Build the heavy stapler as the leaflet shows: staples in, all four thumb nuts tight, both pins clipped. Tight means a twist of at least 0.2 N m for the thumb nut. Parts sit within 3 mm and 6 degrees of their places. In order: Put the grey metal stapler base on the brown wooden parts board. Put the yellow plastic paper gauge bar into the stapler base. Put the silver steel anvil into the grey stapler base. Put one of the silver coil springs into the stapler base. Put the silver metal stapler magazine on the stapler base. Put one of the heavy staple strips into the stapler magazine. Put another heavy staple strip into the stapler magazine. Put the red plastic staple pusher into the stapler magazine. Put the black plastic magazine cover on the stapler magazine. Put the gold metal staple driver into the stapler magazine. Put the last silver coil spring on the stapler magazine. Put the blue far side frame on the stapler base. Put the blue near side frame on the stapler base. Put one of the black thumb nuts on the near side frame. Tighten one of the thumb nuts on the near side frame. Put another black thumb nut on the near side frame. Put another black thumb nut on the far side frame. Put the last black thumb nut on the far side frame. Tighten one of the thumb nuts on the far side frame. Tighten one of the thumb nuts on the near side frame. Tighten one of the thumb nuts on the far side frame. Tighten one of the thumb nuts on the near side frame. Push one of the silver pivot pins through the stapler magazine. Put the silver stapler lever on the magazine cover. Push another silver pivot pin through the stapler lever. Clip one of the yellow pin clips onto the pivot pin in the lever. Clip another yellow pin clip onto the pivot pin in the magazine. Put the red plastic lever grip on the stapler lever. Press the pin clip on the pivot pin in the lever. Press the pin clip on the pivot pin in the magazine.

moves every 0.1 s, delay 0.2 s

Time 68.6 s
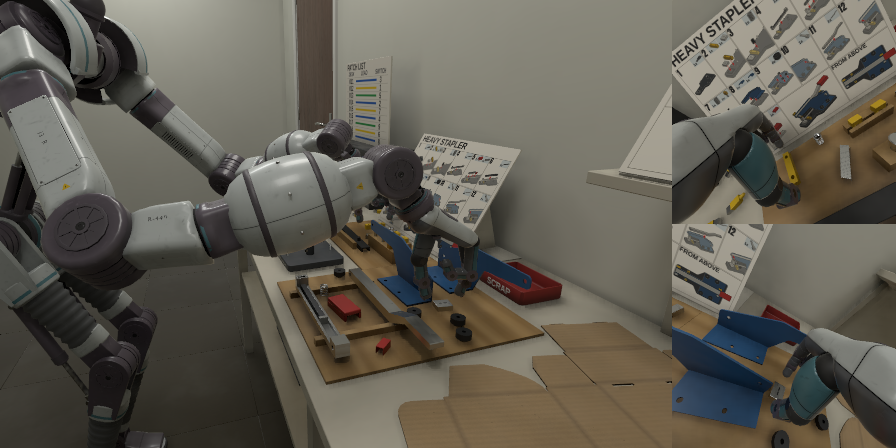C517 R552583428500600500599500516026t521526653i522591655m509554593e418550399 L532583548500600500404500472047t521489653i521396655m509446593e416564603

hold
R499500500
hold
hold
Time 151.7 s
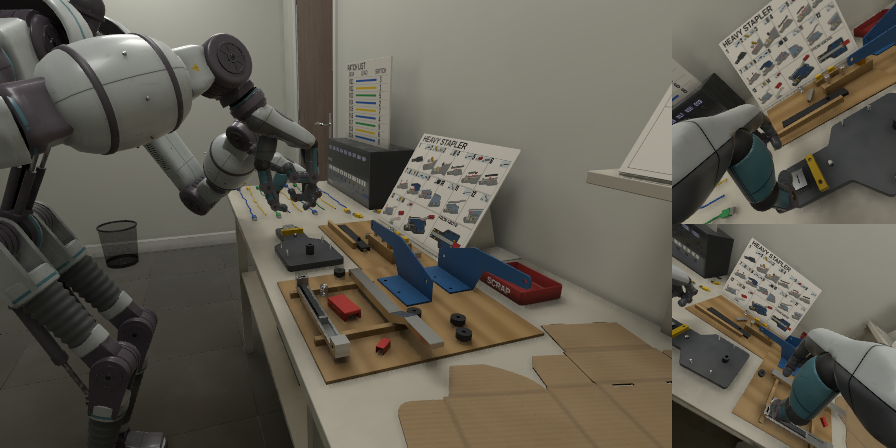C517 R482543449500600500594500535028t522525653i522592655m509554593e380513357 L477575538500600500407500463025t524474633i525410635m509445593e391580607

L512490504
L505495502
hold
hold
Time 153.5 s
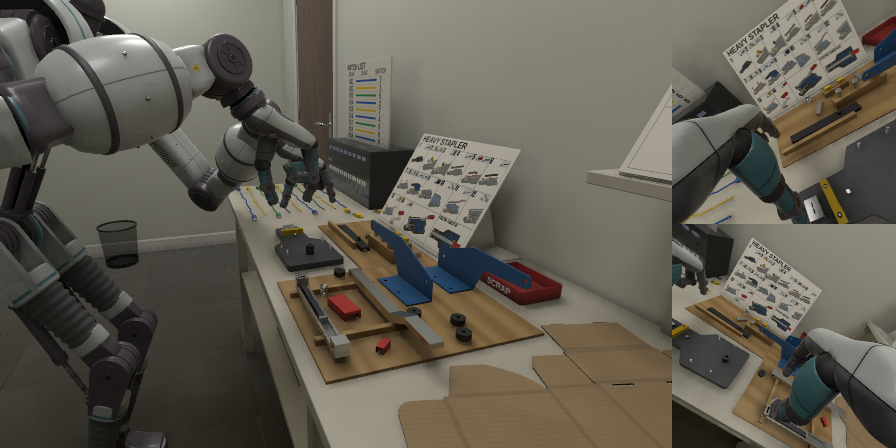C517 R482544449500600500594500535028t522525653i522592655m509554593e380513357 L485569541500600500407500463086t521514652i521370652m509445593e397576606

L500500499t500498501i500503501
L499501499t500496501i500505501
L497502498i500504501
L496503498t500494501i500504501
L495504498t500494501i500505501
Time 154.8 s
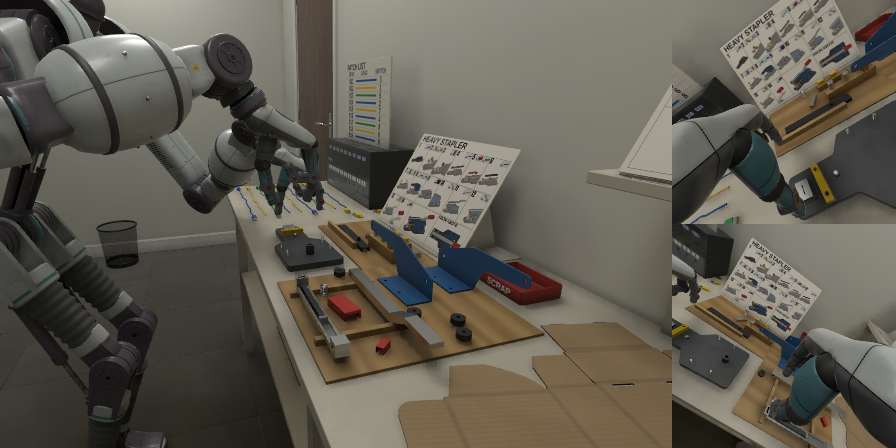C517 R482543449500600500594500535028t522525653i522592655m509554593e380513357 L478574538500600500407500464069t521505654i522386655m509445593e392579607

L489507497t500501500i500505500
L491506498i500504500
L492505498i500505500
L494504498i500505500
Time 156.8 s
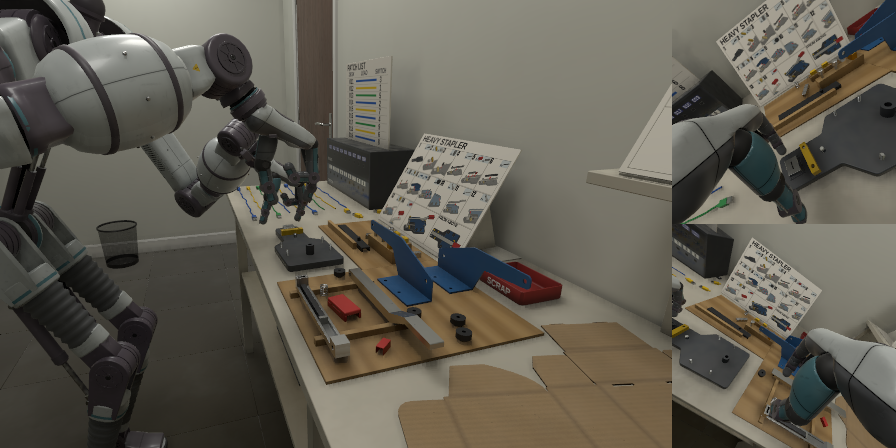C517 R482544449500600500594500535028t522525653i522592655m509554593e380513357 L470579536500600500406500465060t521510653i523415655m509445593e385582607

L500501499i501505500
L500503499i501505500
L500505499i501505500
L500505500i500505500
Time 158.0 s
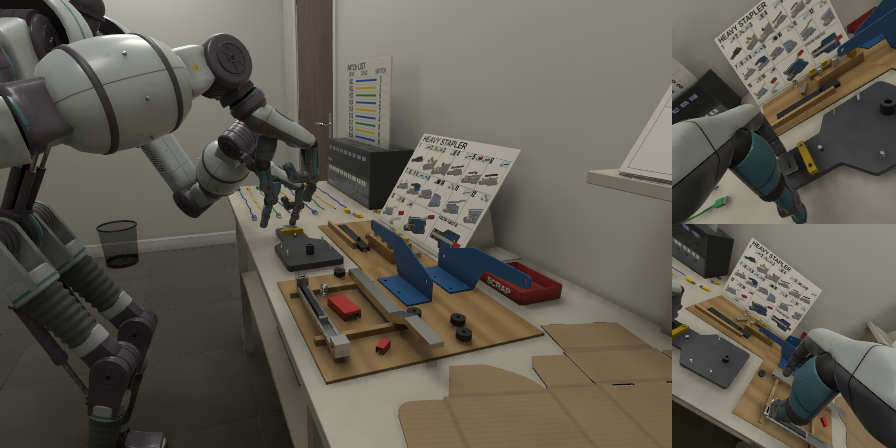C517 R482543449500600500594500535028t522525653i522592655m509554593e380513357 L470582536501600500406501465052t521510653i524431656m509445593e384583607

L500504499
Lm500500496
Lm500500496
Lm500500496
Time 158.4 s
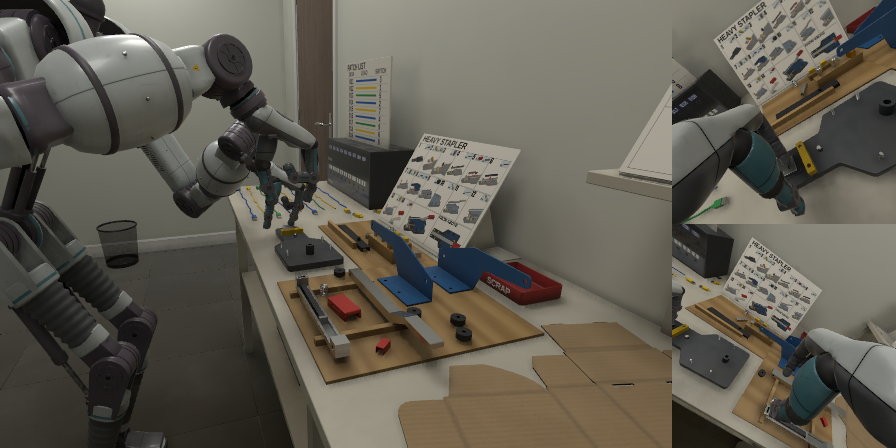C517 R482544449500600500594500535028t522525653i522592655m509554593e380513357 L471582535501600500406501465039t522501655i525437654m509446589e384583607

Lm500500496
Lm500500496
Lm500500496
Lm500500496
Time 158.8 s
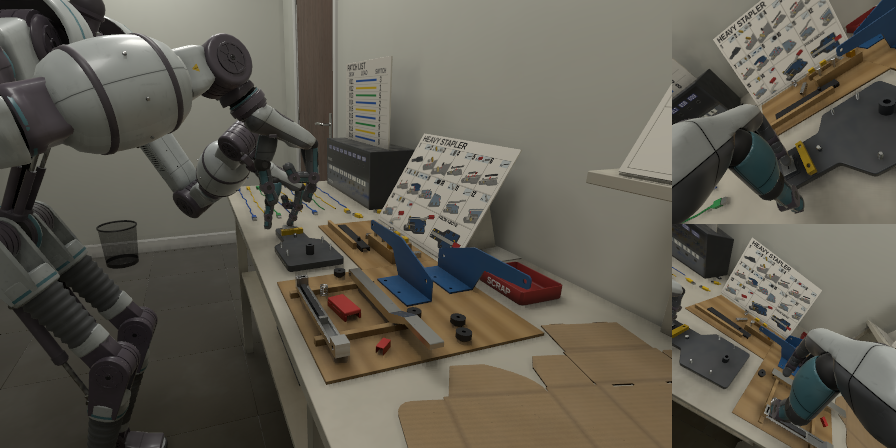C517 R482544449500600500594500535028t522525653i522592655m509554593e380513357 L471582535501600500406501465037t521499655i526439653m509446585e384583607

Lm500499497
hold
Lm500498499
Lm500499499
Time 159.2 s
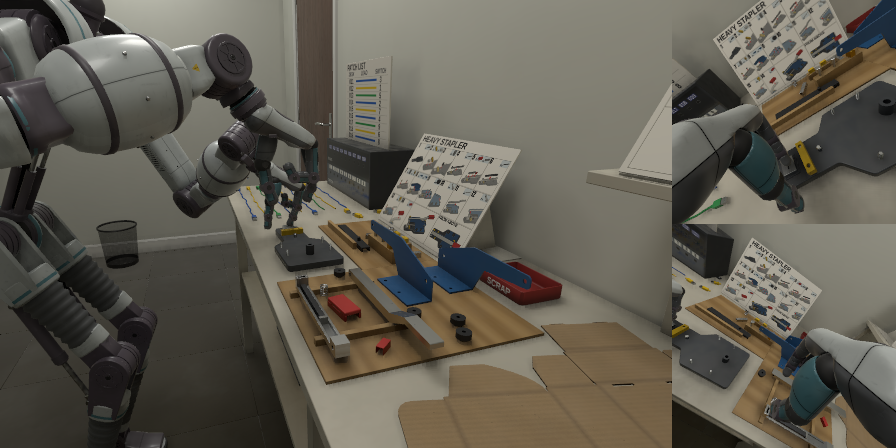C517 R482544449500600500594500535028t522525653i522592655m509554593e380513357 L471582535501600500406501465037t521499655i526439653m509445579e384583607

L500501500t500502500i498482501m500499500
L500499500t500501500m500500501
L500496500t500499500i498483501e505498501
L500492501i499492500m500501500
L502487502t500499500m500500499
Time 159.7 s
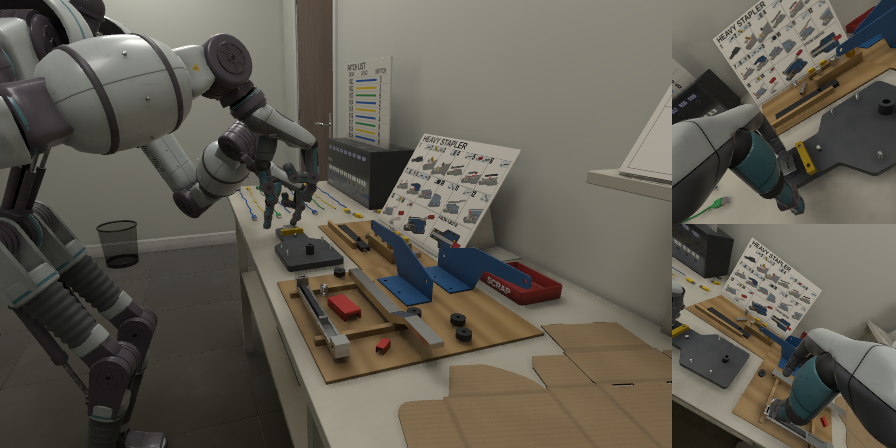C517 R482544449500600500594500535028t522525653i522592655m509554593e380513357 L471582535500600500406500465046t521501655i524425654m509444579e384583607

L507483503t500508498i499492501m500501502
L513481505t500505498m500501514
L520482508t500500498i499494501
L524483510t500493499
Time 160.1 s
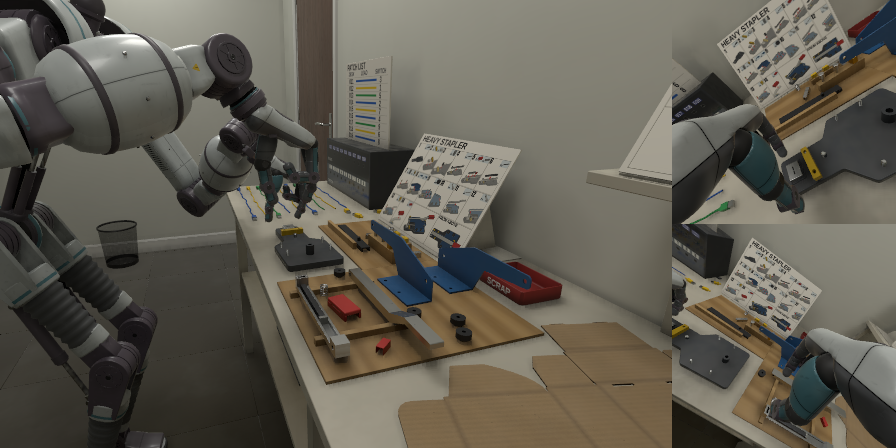C517 R482543449500600500594500535028t522525653i522592655m509554593e380513357 L472576536500600500406500465051t521502654i523417654m509445580e387581606

L523484510t500490500e520489502
L520485509t500490500
L514489507t500489500
L508494504t500489500
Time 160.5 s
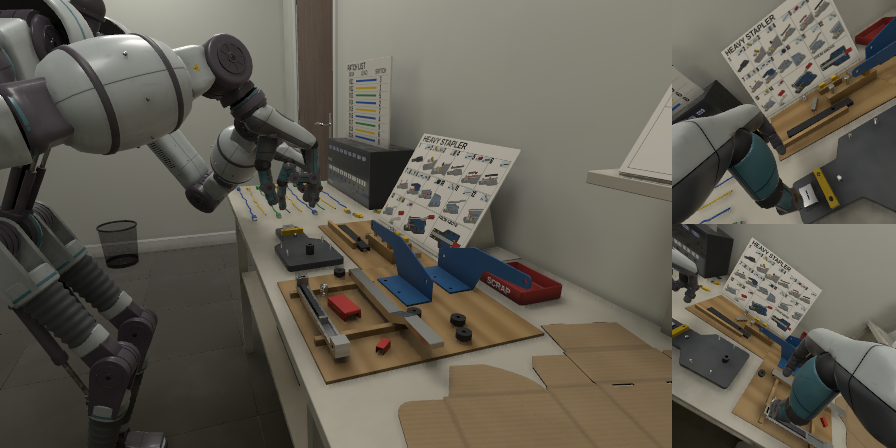C517 R482544449500600500594500535028t522525653i522592655m509554593e380513357 L481570540500600500406500465046t521496653i523414655m509446593e395578606

L503497501t500488500
L501499500t500488500
Lt500488500
Lt500499500i500501500
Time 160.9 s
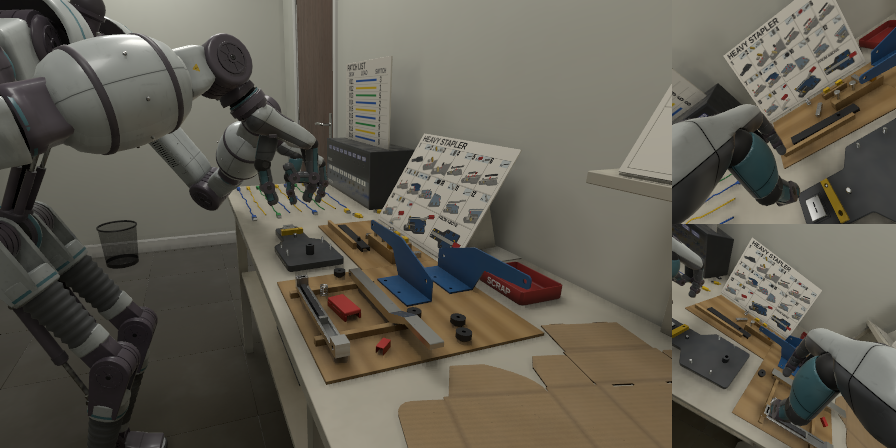C517 R482544449500600500594500535028t522525653i522592655m509554593e380513357 L484567541500600500406500465033t522483653i523413655m509446593e398576606

Lt500498499i500504499m500500499
Lt500499500i500501500m499500500
L498501499t500495500i500503500
L496503499i500503500m500500501
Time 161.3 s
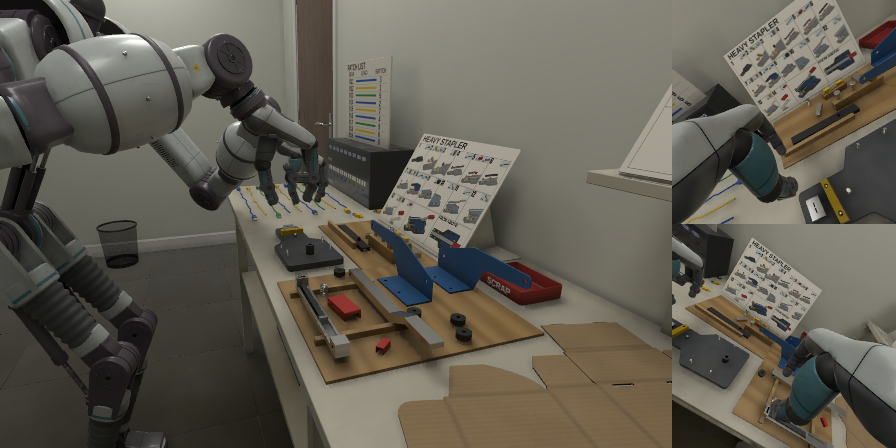C517 R482544449500600500594500535028t522525653i522592655m509554593e380513357 L484567541500600500406500465026t522477653i523415654m509446592e398576606

L492507497t499495500i500504500
L487511496t500495500i501504500
L482515494t500495500i501504500
L479518492t500495500i500504500
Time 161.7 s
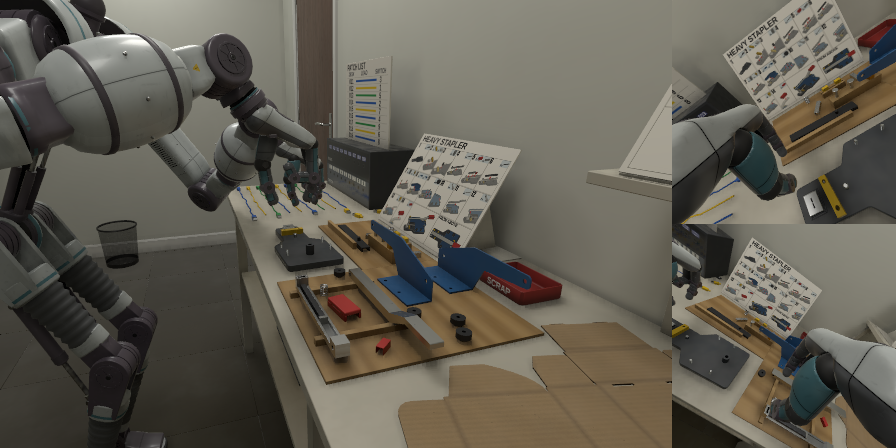C517 R482544449500600500594500535028t522525653i522592655m509554593e380513357 L482569540500600500406500465019t521471653i523418655m509446593e397577606

L480518492t500495500i500504500e483507502
L482516492t500495500i500504500
L487512495t500495500i501504500
L491510496t500495500i501504500
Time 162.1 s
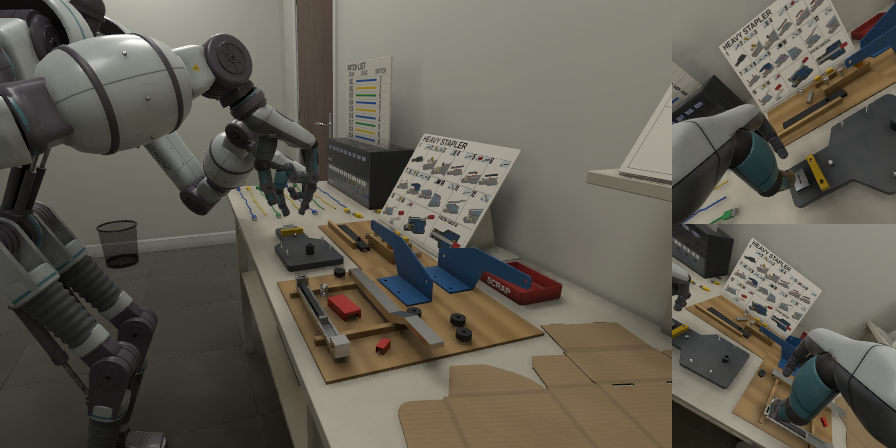C517 R482543449500600500594500535028t522525653i522592655m509554593e380513357 L474576537501600500406501465011t522465653i524423655m509446593e390580607

L495506498t500495500i501504500
L496505499t500495500i500504500
L498503499t500495500i500504500
L499502499t499495500i500504500
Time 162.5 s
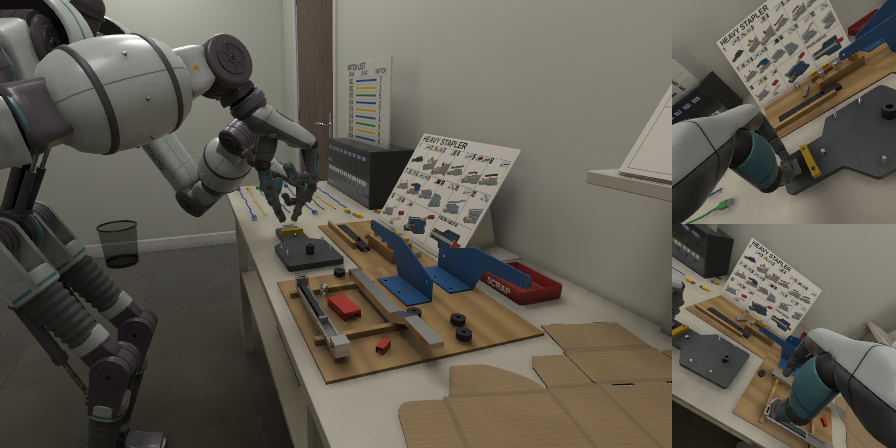C517 R482544449500600500594500535028t522525653i522592655m509554593e380513357 L471579536500600500406500465003t522460653i525428655m509446593e386582607

L499501500t499495500i500504500
L499501500t500495500i501504500
Lt500495500i500504500
Lt500497500i500502500
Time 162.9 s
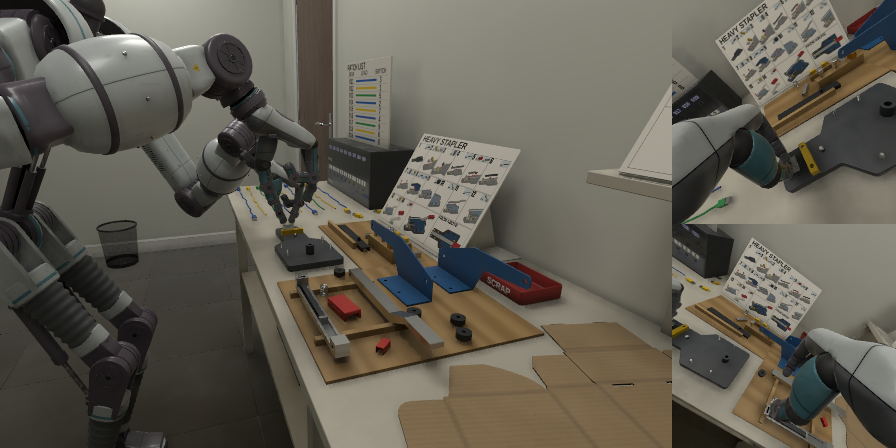C517 R482544449500600500594500535028t522525653i522592655m509554593e380513357 L470580536500600500406500465000t521454653i525432655m509446593e385582607

Lt501495498i501505498m500500499
Lt501489496i502511496m500500496
L500501500t502484495i503516495m500501496
L500502500m500500496
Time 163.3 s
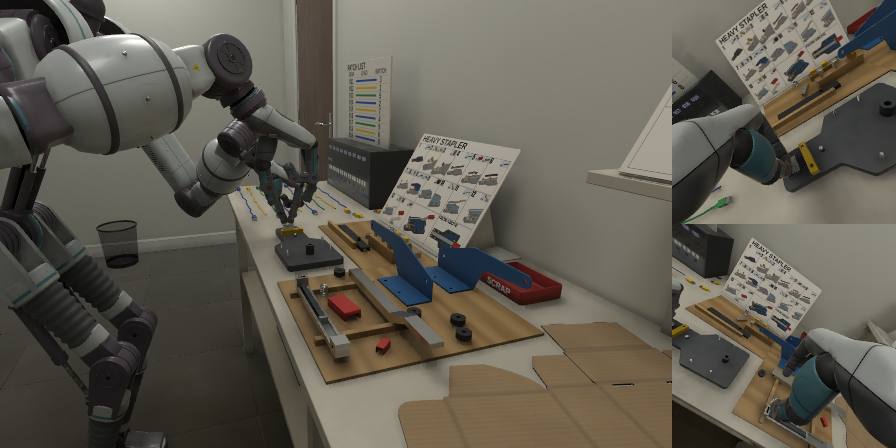C517 R482544449500600500594500535028t522525653i522592655m509554593e380513357 L470580536500600500406500465000t521451653i525435655m509446593e385582607

L500503500m500500496
L500504500t501488496i501512496m500500496
L500504499t501494498i500505498m500500496
L501503499i500504499m500500498
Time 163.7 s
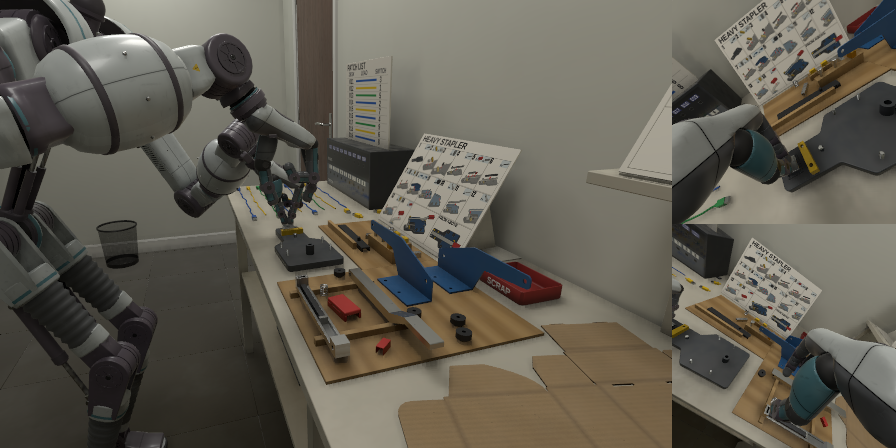C517 R482544449500600500594500535028t522525653i522592655m509554593e380513357 L470581536500600500406500465000t521450653i526436655m509446587e385582607

L501502499t501498500i500499500m500500502
L501502499t501497500m500500505
L501502498m500500506
L501503498m500500505
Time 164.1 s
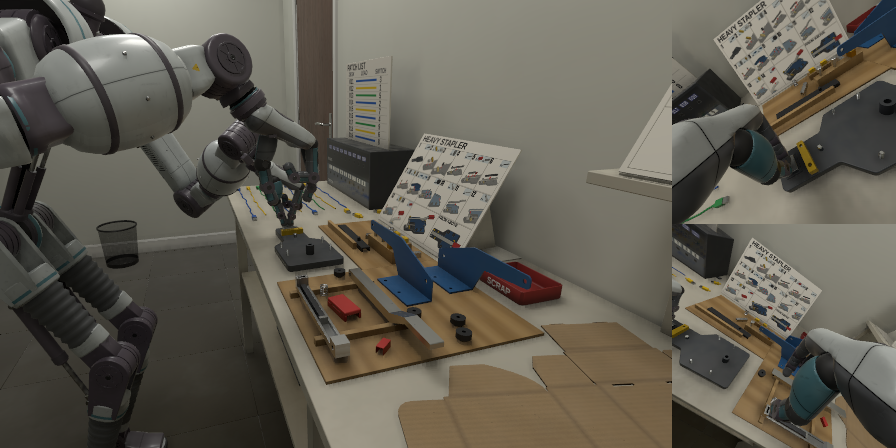C517 R482543449500600500594500535028t522525653i522592655m509554593e380513357 L470582536500600500406500465000t520452654i525436655m509446586e384583607

Lm500500502
hold
Lm500500499
Lm500499500
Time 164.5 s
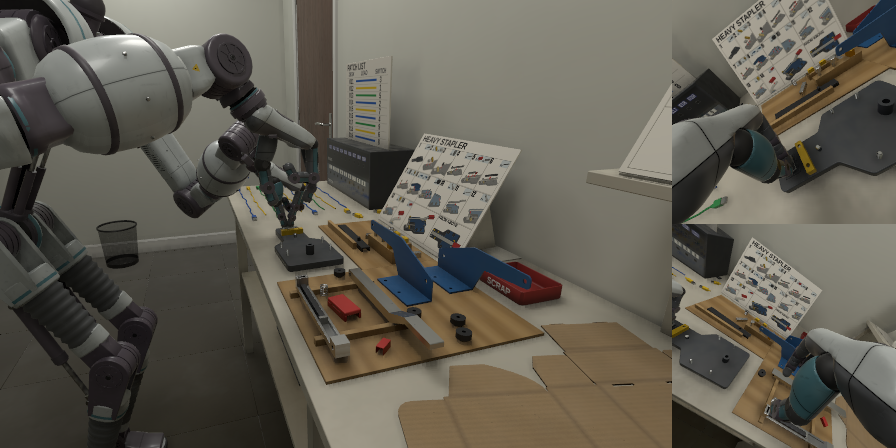C517 R482544449500600500594500535028t522525653i522592655m509554593e380513357 L471582535500600500406500465000t521452655i525436655m509446591e384583607

Lm500500501
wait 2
L500501500m500500501
L500502500
L500503500
hold
L500504501t502480494i503516494m500500498
L500505501t501496499i500499501m500500496
Lt502480493i502516494
L500505500m500500496
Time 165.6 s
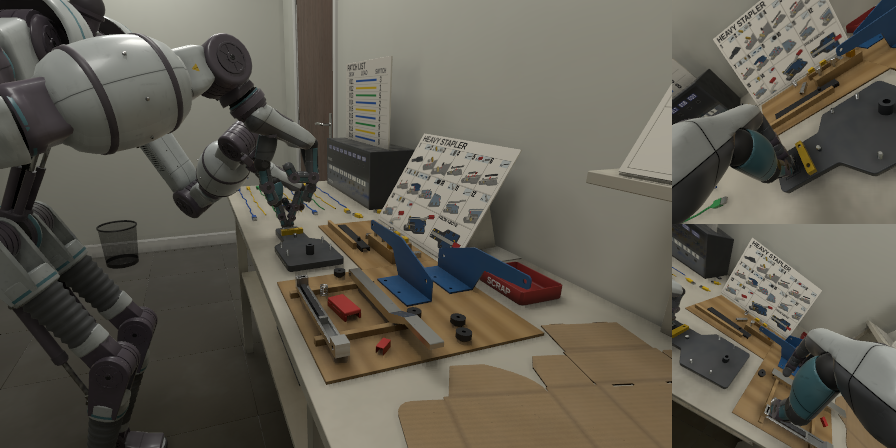C517 R482543449500600500594500535028t522525653i522592655m509554593e380513357 L471582535501600500406501465000t521452655i527438654m509446592e384583607

Li502515494m500500496
L500506501t502486496i502510496m500500496
Lt502490497i501507498m500500496
Lm500500498
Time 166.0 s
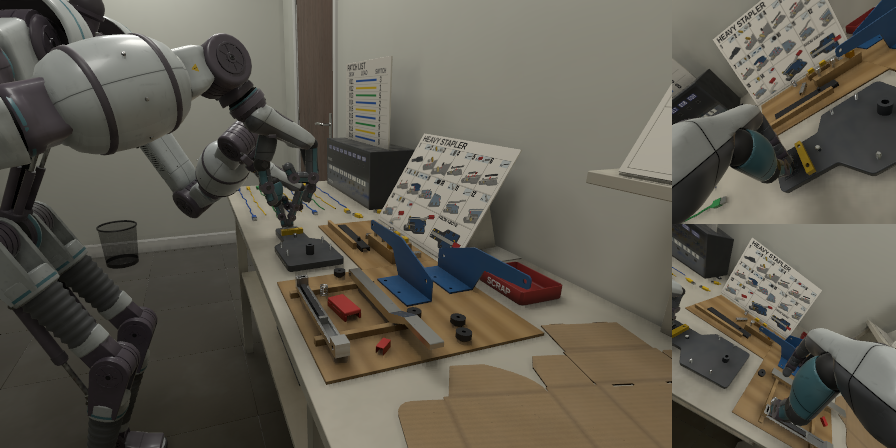C517 R482544449500600500594500535028t522525653i522592655m509554593e380513357 L471582535501600500406501465000t520451654i525437655m509446586e384583607

Lm500499500
Lm500500502
hold
hold
L500506501
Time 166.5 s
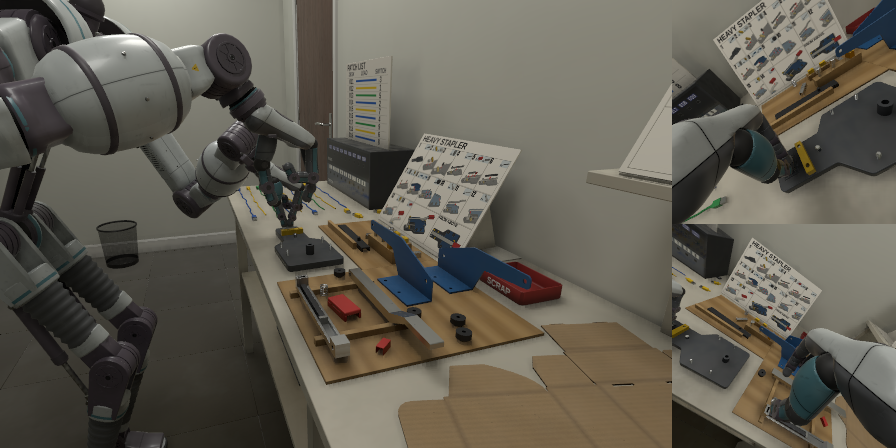C517 R482544449500600500594500535028t522525653i522592655m509554593e380513357 L470582535501600499406501465000t520451654i525437655m509445585e384583607

L500506500
hold
L501505500
L501505499
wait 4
L501503499
L501501499
L501497499t502496499i500499500m500500501
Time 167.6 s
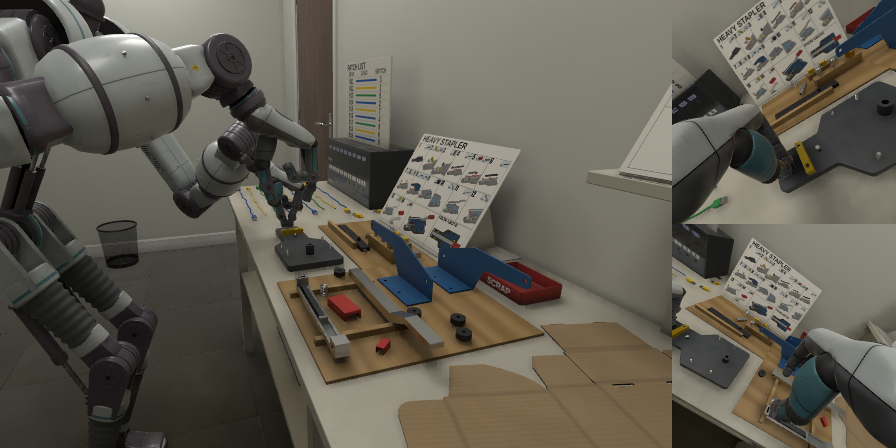C517 R482543449500600500594500535028t522525653i522592655m509554593e380513357 L471582535501600500406501465000t520452654i525437655m509446586e384583606

L501492501m500500504e507497501
L502488504t502493498i501503499m500500504
L504487508t502490497i501508498m500500502
L508488516t502490497i501509497m500500498
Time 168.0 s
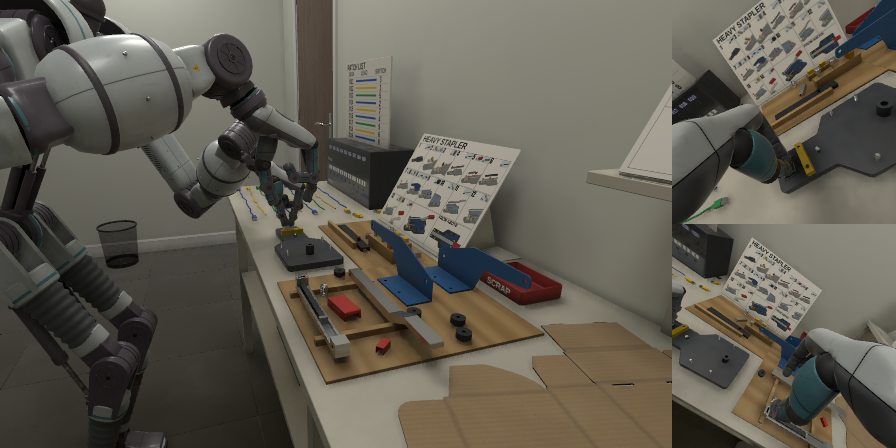C517 R482544449500600500594500535028t522525653i522592655m509554593e380513357 L471581534500600500406500465000t520451654i525435655m509446587e385583606

L513488525m500500496
L517490529
L518491530t502489497i501509497m500500497
L517493529t503488496i502511496m500500497e504490519
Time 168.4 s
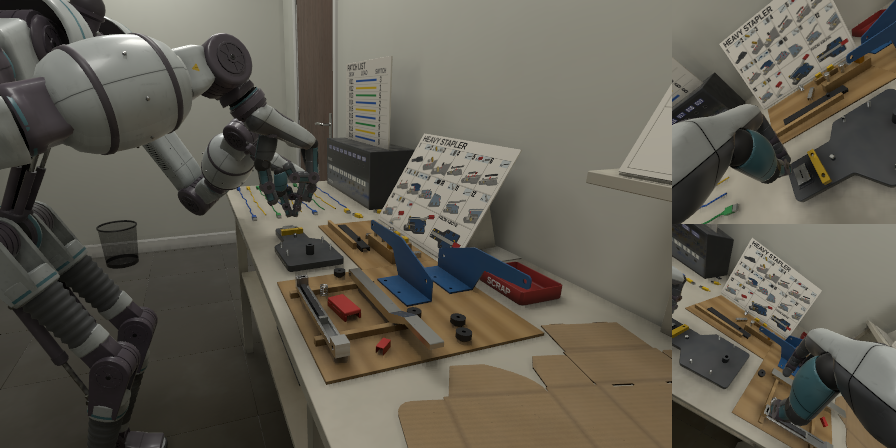C517 R482543449500600500594500535028t522525653i522592655m509554593e380513357 L474576541500600500406500465000t520450654i525435655m509446587e388580609

L515493526m500499497
L511494520i502510497
L507496512t503488496i502511496
L503498505m500500499
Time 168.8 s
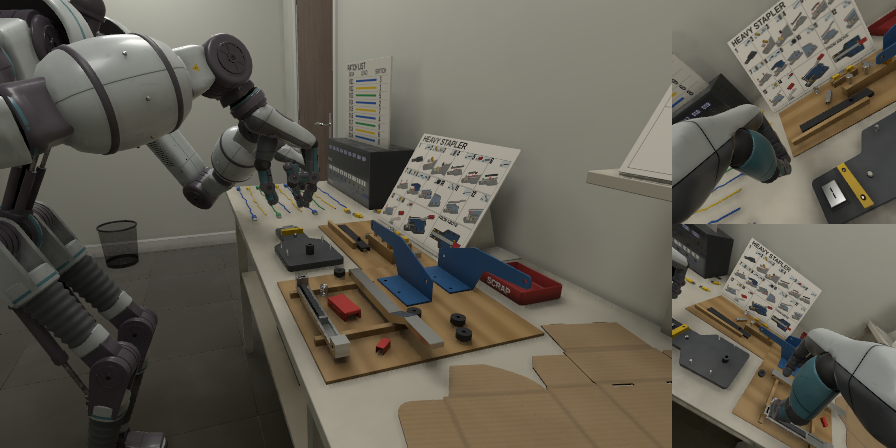C517 R482543449500600500594500535028t522525653i522592655m509554593e380513357 L481572552500600500406500465000t520449653i525435655m509445583e390577616

L501499502t502491497i501508497
Lt502488496i501511496
Lt503486496i502513496
Lt503486495m500500499
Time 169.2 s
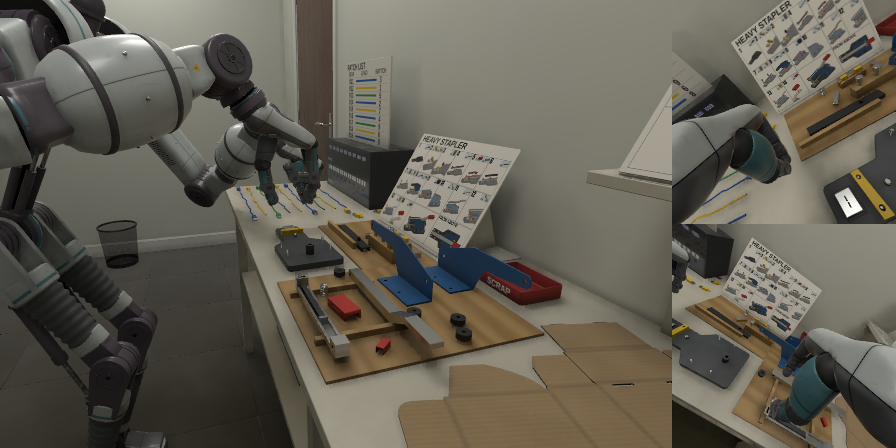C517 R482544449500600500594500535028t522525653i522592655m509554593e380513357 L483571555500600500406500465000t520449653i525435655m509445582e390576618

Lt503488496i502511496
Lt502497499i500503499m500500501
Lt502495499i500504499m500501505
Lt503488496i502511496m500501504
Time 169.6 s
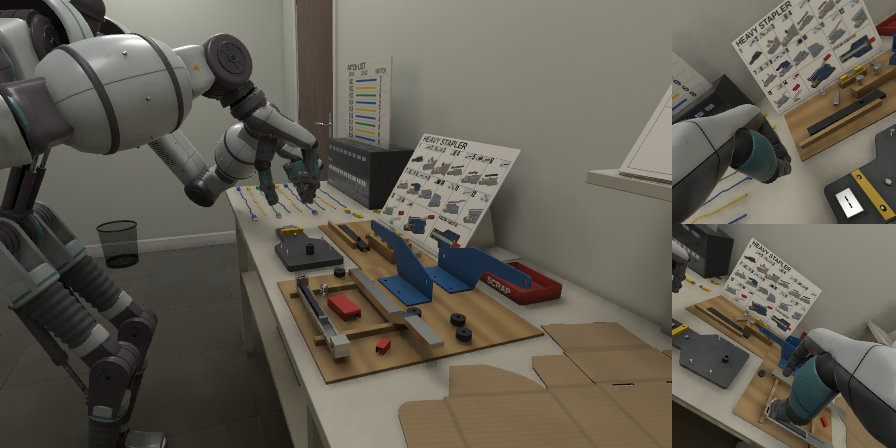C517 R482544449500600500594500535028t522525653i522592655m509554593e380513357 L483571555500600500406500465000t520449653i526435655m509445581e390576618

Lt502489497i501511497m500500501
Lt502498500i499500500m500500501
Lm500500504
Lt503494499i501504499m500500506
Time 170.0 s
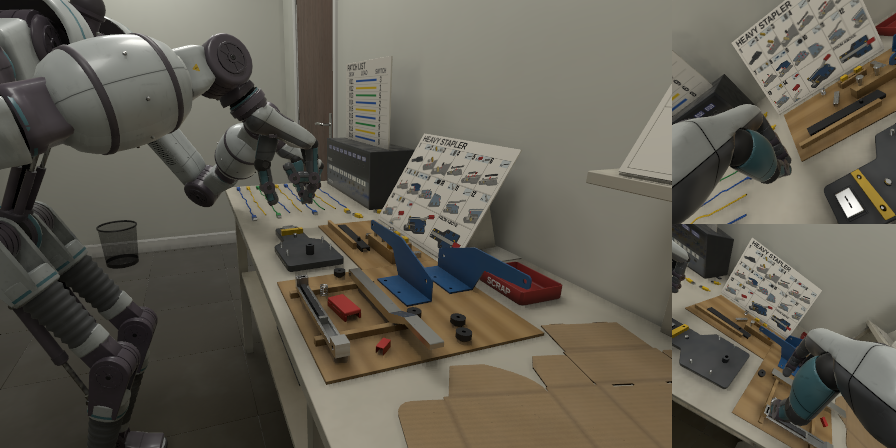C517 R482544449500600500594500535028t522525653i522592655m509554593e380513357 L483571555500600500406500465000t519450654i525436655m509445584e390576618

Lt502496499i501503499
Lt501498499i500502499m500500503
Li500501500m500500502
Lt502497499m500500502
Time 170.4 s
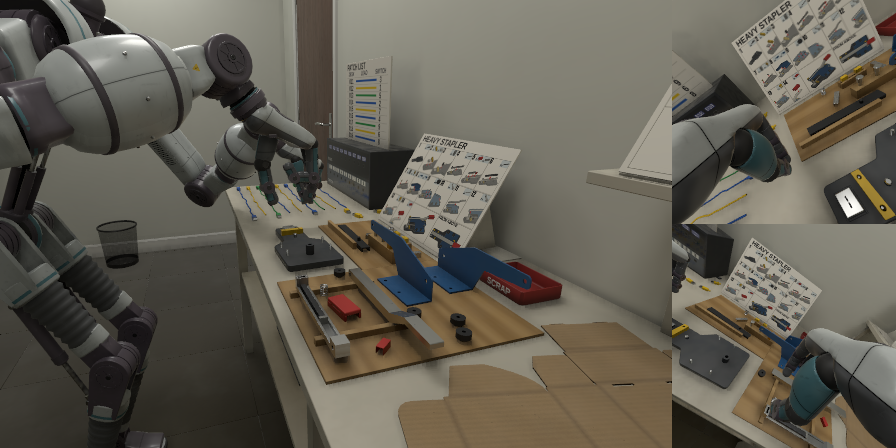C517 R482544449500600500594500535028t522525653i522592655m509554593e380513357 L483571555500600500406500465000t520450654i525435655m509446590e390576618

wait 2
Lt502496499i500501500
hold
Li500502499
Lt502489497i501509497m500500498
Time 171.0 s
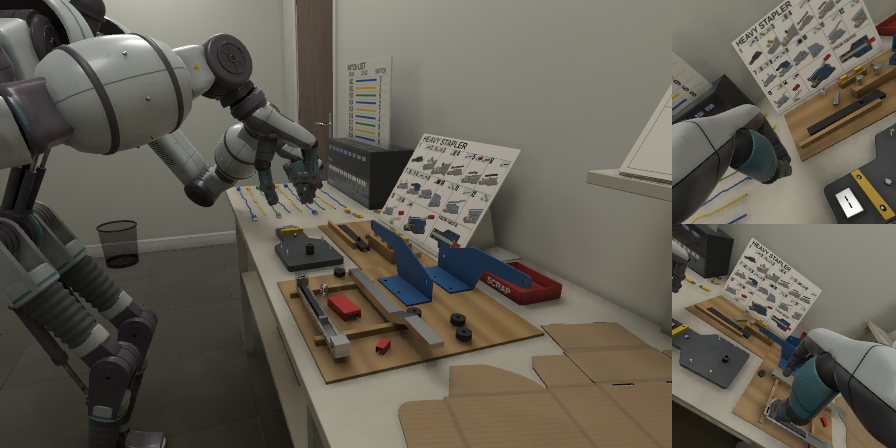C517 R482544449500600500594500535028t522525653i522592655m509554593e380513357 L483571555500600500406500465000t520451654i525435655m509446592e390576618

Lt502487496i502512496m500501496
Lt502486496i502513496
Lt503489497i502510497m500500496
Lt502492497i501508497m500500496
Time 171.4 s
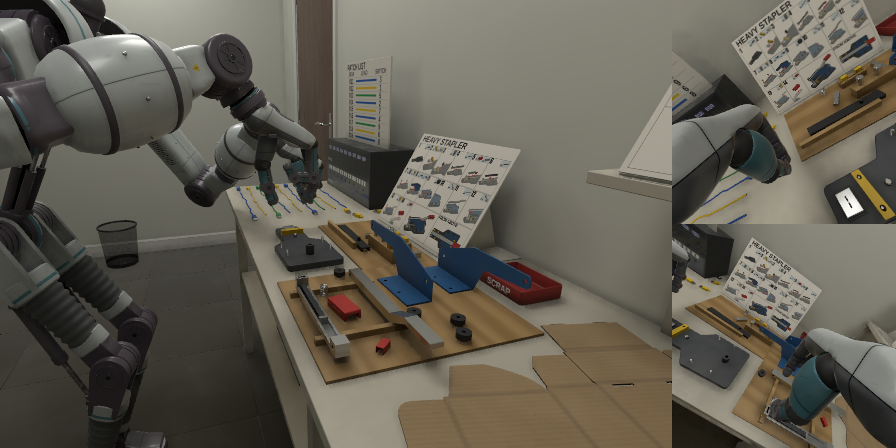C517 R482544449500600500594500535028t522525653i522592655m509554593e380513357 L483571555500600500406500465000t520449653i525435655m509446590e390576618

Lt502499500i499500500m500499498
Li499500500m500500502
Li500499500m500500505
Lm500500505
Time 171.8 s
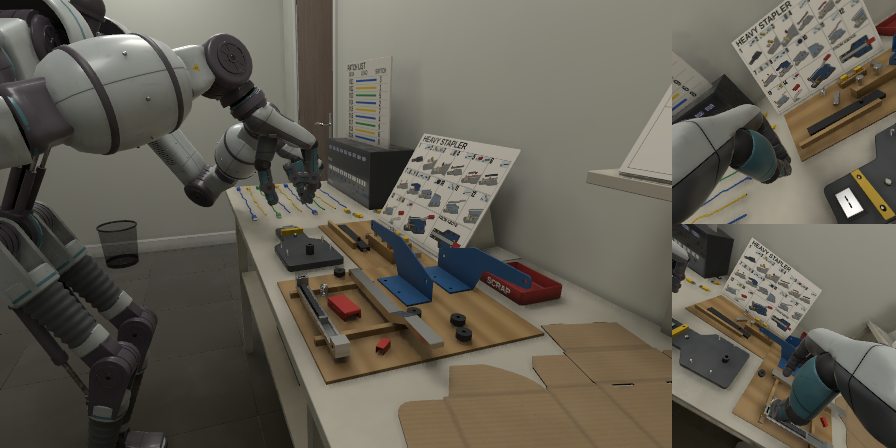C517 R482544449500600500594500535028t522525653i522592655m509554593e380513357 L483571555500600500406500465000t520451654i525437655m509446586e390576618

Lt502491497i501508498
Lt502487496i502512496m500500498
Lt502487496i502513496m500500496
Lt503489497i502511497
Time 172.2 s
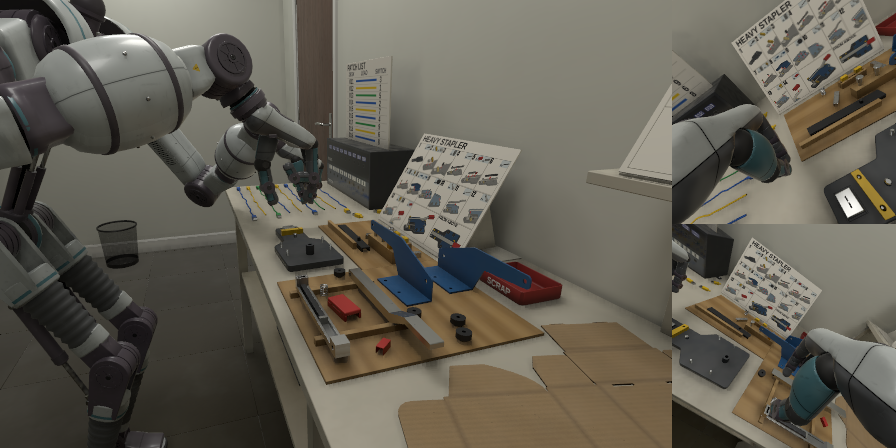C517 R482544449500600500594500535028t522525653i522592655m509554593e380513357 L483571555500600500406500465000t520450654i525434655m509446591e390576618

Lt502491497i501509497m500500496
Lt502499500i500499500m500500498
Li500499500m500500502
Lt502497499m500500505
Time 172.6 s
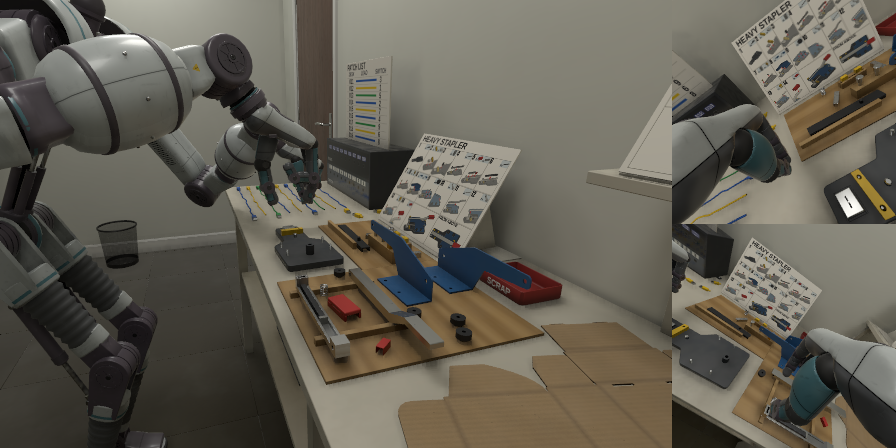C517 R482544449500600500594500535028t522525653i522592655m509554593e380513357 L483571555500600500406500465000t520450654i525436655m509446587e390576618

Lm500500505
Lm500500504
hold
Lm500500502
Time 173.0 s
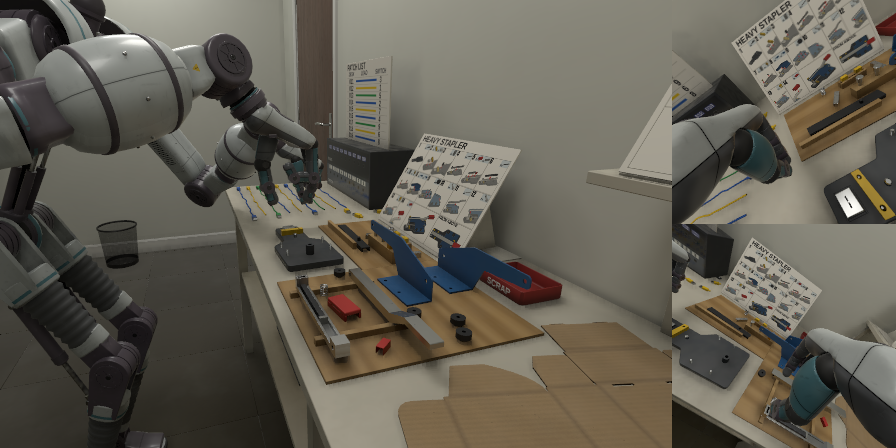C517 R482544449500600500594500535028t522525653i522592655m509554593e380513357 L483571555500600500406500465000t520452654i525437655m509446590e390576618

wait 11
L497502497
L493503494
L487507489
L482509485
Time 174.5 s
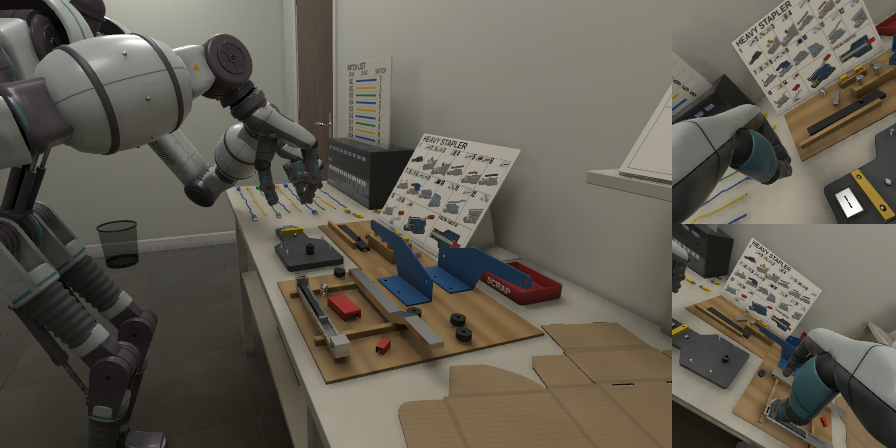C517 R482544449500600500594500535028t522525653i522592655m509554593e380513357 L483571555500600500406500465000t520452654i525437655m509446593e390576618

L478511482
L477511481
L478512481e489507493
L480514482
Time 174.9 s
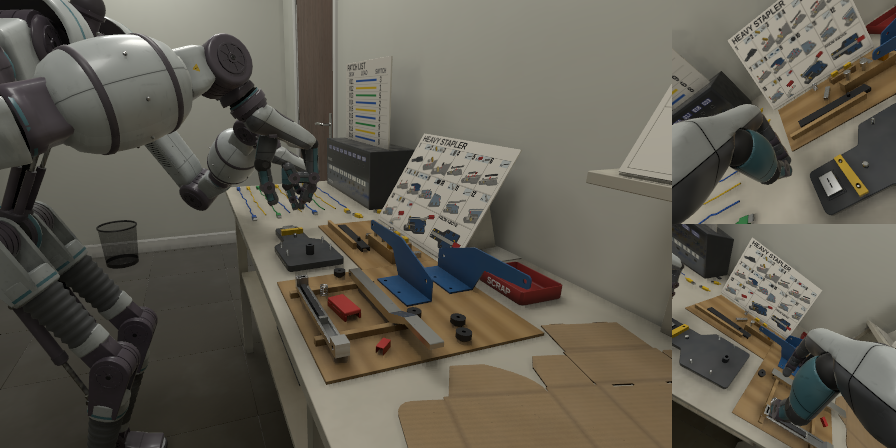C517 R482544449500600500594500535028t522525653i522592655m509554593e380513357 L476575550501600500406500465000t520452654i525437655m509446593e386579616

L487513488
L495512494
L500511498
L501510499
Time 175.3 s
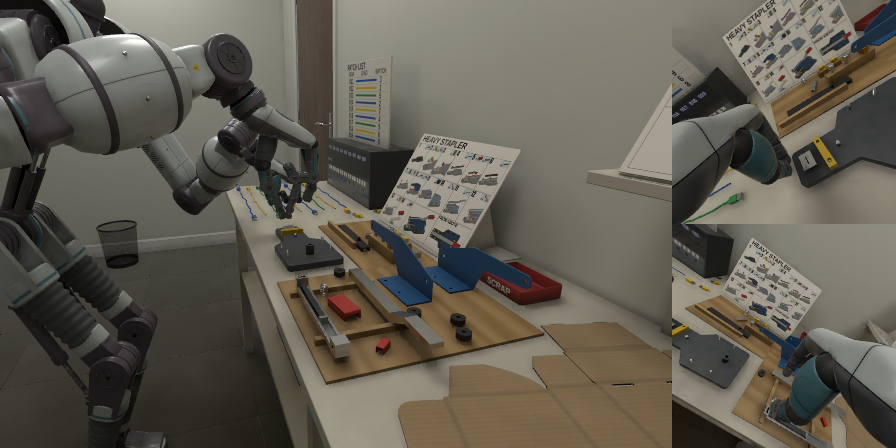C517 R482544449500600500594500535028t522525653i522592655m509554593e380513357 L468580543501600500406501465000t520452654i525437655m509446593e381582613

L501507498
L501504497
L502502496
L502501497
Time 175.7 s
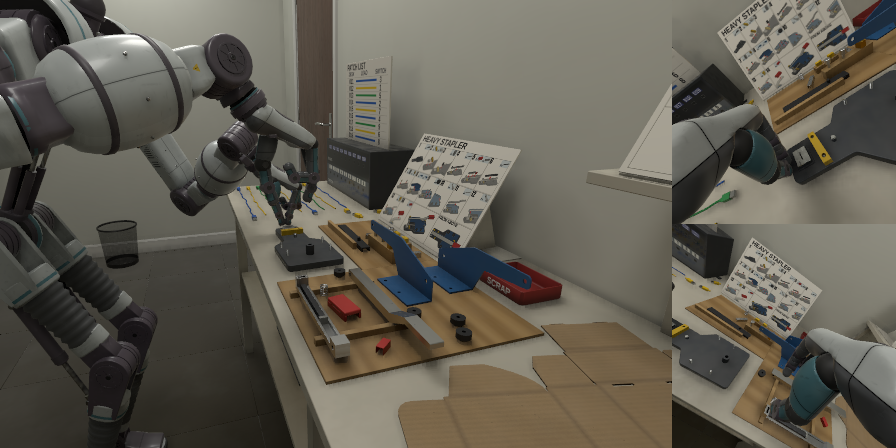C517 R482544449500600500594500535028t522525653i522592655m509554593e380513357 L468584542500600500406500465000t520452654i525437655m509446593e379583613

L501500497
L501500497
hold
hold
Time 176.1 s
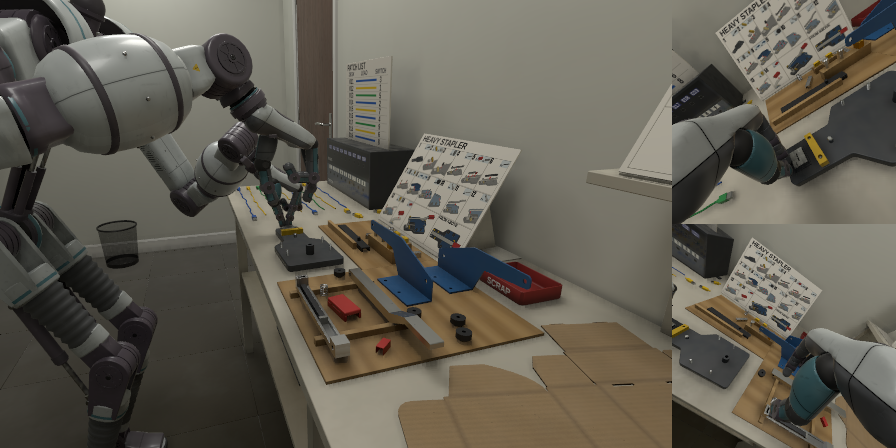C517 R482544449500600500594500535028t522525653i522592655m509554593e380513357 L469584541500600500406500465000t520452654i525437655m509446593e380583612

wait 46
L500499498
L500497498t501498499i499496501
L500493498t501506500i497485503
L500486499t501515500i497482501e510496499
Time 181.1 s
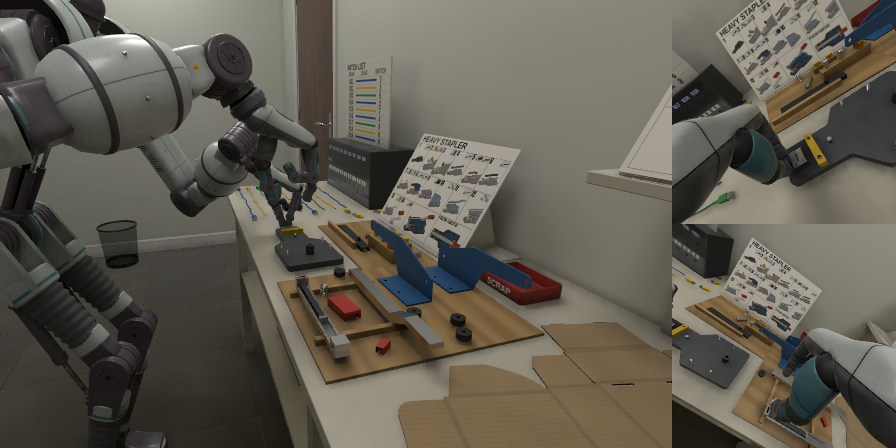C517 R482543449500600500594500535028t522525653i522592655m509554593e380513357 L469584541500600500406500465000t520452654i525437655m509446593e380583611

L500480500t501516500i497480500
L504477501i499487498
L510477501t500506499i499493498
L525483499500501501500i500498499
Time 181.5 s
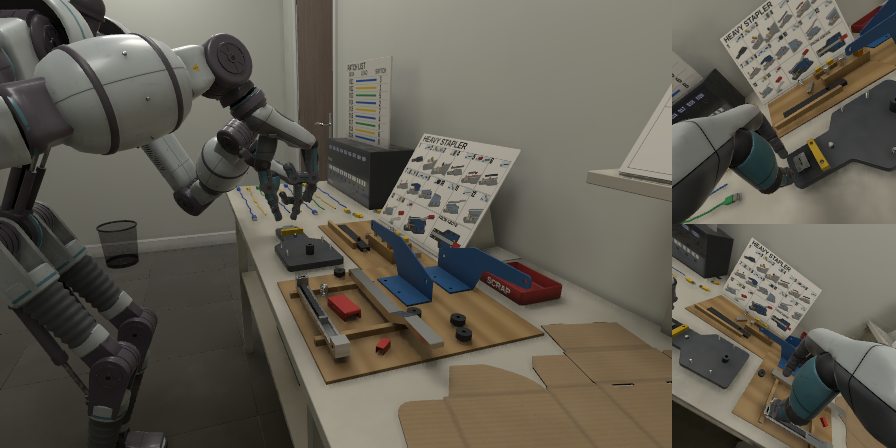C517 R482544449500600500594500535028t522525653i522592655m509554593e380513357 L469578540501600500406500465013t521466654i523419656m509446593e383582611

L539491497500503501500e529488493
L547496495500503500500
L548497496500503499500
L548498495500503499500
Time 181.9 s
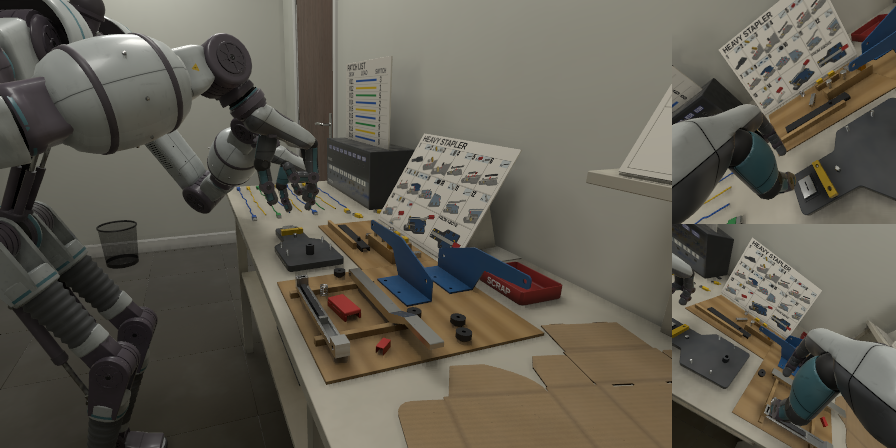C517 R482543449500600500594500535028t522525653i522592655m509554593e380513357 L480572539499600500405499467019t521469653i523415655m509446593e392579607

L549498495500503499500e528485492
L550498494500503499500e529482495
L550499494499503499500e533474504
L550499494499504499500e532474503
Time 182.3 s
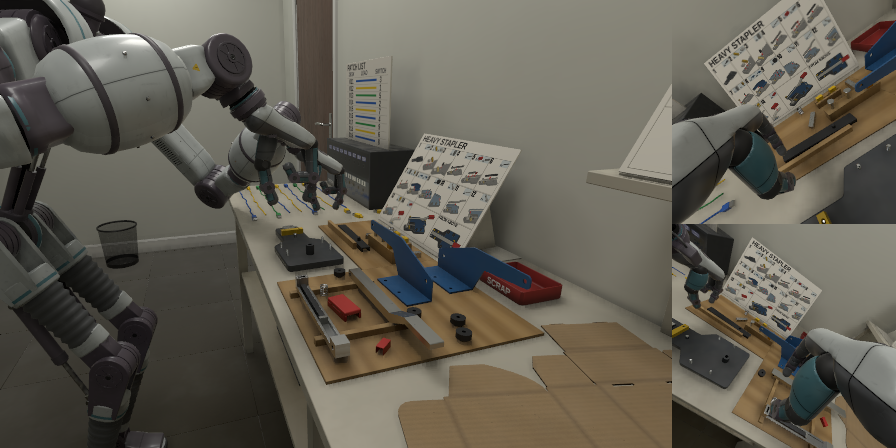C517 R482543449500600500594500535028t522525653i522592655m509554593e380513357 L500571537499600501404499471019t521469653i523415655m509446593e404573603

L549498495e532471505
L547500494499503499500e530472503
L544501496499503498500
L535507497
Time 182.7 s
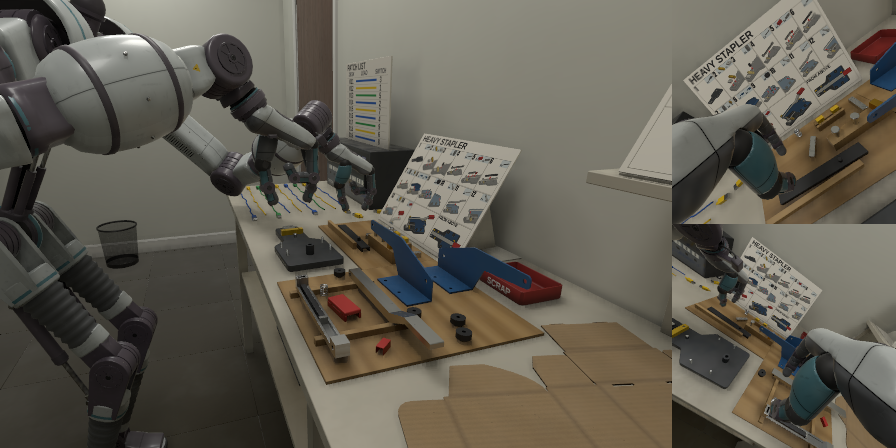C517 R482544449500600500594500535028t522525653i522592655m509554593e380513357 L520571534499600501403499475019t521469653i523415655m509446593e418562603

L526510497
L521513497
L519514498500500499500e506495495
L518514498
